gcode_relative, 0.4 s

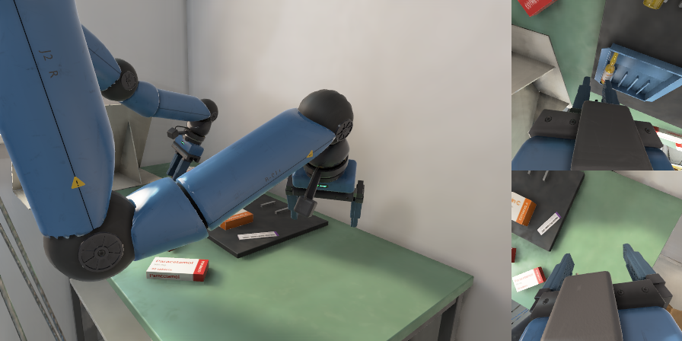R 528 -209 145, 44 31 -84, 57 -82 0, 94. L 562 427 55, -38 24 -89, 0 -96 -26, 25. Base. Camera 27 -622 405, 61 74 -28, 78 -63 2

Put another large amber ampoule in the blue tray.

T2 G91 G1 X23.4 Y-4.7 Z17.4 A-3.1 B-9.8 C-1.2 S25.2
